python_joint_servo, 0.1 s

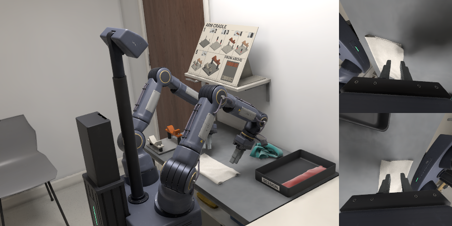R joints -32 55 -33 78 21 87 75, 438 -70 70, -52 16 -84, -83 -32 46, 27. L joints -4 42 -12 88 15 74 82, 446 153 57, -36 -46 -81, 92 -6 -38, 25. Torso joints 430. Base. Camera -540 -1269 913, 46 82 -35, 85 -52 -11
right.servo_j([-0.555, 0.962, -0.580, 1.363, 0.358, 1.519, 1.306])
right.gripper.move(0.027)
left.servo_j([-0.064, 0.737, -0.213, 1.531, 0.257, 1.287, 1.431])
left.gripper.move(0.025)
torso.move(0.430)
base.move(0.000, 0.000, 0.000)

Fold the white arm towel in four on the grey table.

right.servo_j([-0.587, 0.934, -0.566, 1.385, 0.310, 1.493, 1.234])
left.servo_j([0.002, 0.686, -0.182, 1.582, 0.316, 1.239, 1.334])
left.gripper.move(0.031)
